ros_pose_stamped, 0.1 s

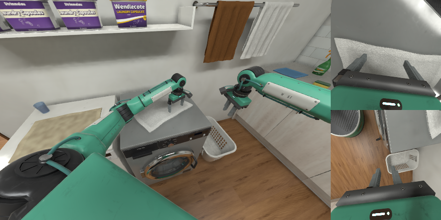R 678 -53 1017, 6 6 -100, 71 70 9, 31. L 697 256 905, -1 0 -100, -92 39 1, 110. Head 28 42. Camera 131 40 1426, 65 35 -67, 47 -88 0
right_pose: {position: {x: 0.6780, y: -0.0528, z: 1.0172}, orientation: {x: 0.387, y: 0.921, z: 0.041, w: 0.017}}
right_gripper: {position: 0.0307}
left_pose: {position: {x: 0.6970, y: 0.2562, z: 0.9052}, orientation: {x: 0.554, y: -0.833, z: -0.005, w: 0.004}}
left_gripper: {position: 0.1100}
head: {pan: 0.489, tilt: 0.734}

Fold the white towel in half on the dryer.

right_pose: {position: {x: 0.6782, y: -0.0527, z: 1.0172}, orientation: {x: 0.387, y: 0.921, z: 0.041, w: 0.017}}
left_pose: {position: {x: 0.6963, y: 0.2557, z: 0.8860}, orientation: {x: 0.554, y: -0.833, z: -0.005, w: 0.005}}
